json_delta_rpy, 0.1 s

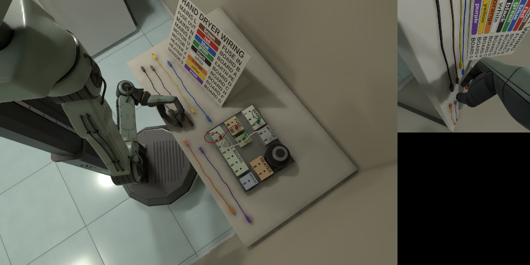R 269 50 922, 40 -75 -53, 88 47 0, 9, tips 20 36 149, 21 76 150, 8 53 89, -13 48 80. Base. Camera 416 -348 2045, -5 28 -96, 99 -9 -8

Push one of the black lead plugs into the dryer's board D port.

{"arm": {"position": {"x": 0.0, "y": -1.1, "z": -4.3}}}
